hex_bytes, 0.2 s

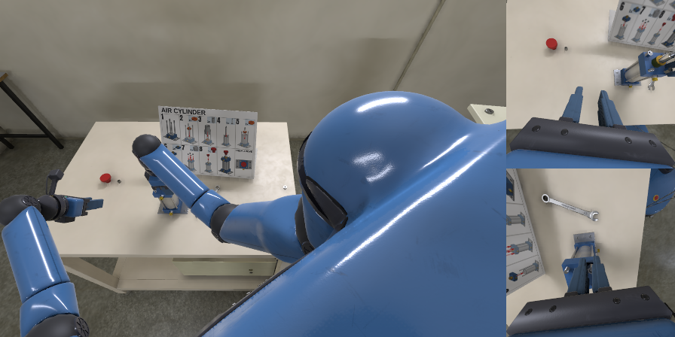R -299 707 456, 0 100 1, 6 1 -100, 12. L -521 670 380, 9 82 56, 99 0 -16, 30. Base. Head -48 52. Camera 876, 0 79 61, 100 0 0

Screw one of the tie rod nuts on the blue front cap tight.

7FB8318008057F8DB5FF5800800800800800800AD4800800800800800
